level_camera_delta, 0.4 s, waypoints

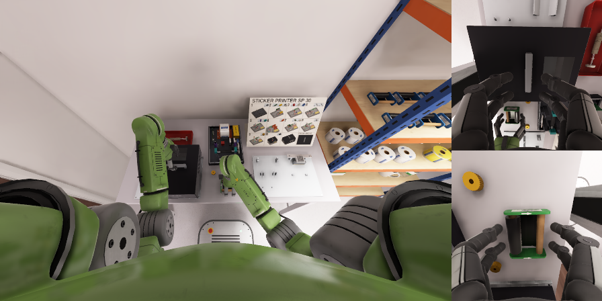R 21 795 245, 0 100 -1, 0 -1 -100, 79, tips 18 -48 146, 18 47 147, -18 47 147, -18 -47 147. L -251 640 311, 0 100 0, 0 0 100, 46, tips 18 31 147, 18 -31 147, -18 -31 146, -18 31 147. Base. Head 0 60. Camera 827, 0 87 50, 100 0 0

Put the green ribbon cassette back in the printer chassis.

R500513501500500500501t500499501i500500500m500500500r500500500 L500500500500500500501t500499500i500500499m500500500r500500500 B500500500
